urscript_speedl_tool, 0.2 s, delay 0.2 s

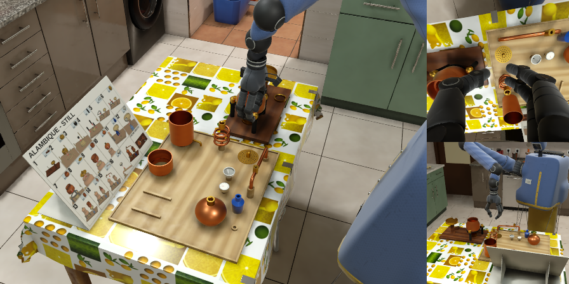R 132 851 1090, 0 100 0, -53 0 -85, 31, tips 0 -27 177, 15 26 178, -15 26 178. Base. Camera 1046, 0 67 74, 100 0 0

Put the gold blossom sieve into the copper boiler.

speedl(in_tool([0.017, 0.017, 0.124, 0.02, 0.00, 0.00]), a=5)
rq_move(209)
set_thumb([0.000, -0.008, 0.000])
set_index([0.000, 0.000, 0.003])
set_middle([0.000, -0.004, 0.003])
set_base([0.000, 0.000, 0.00])
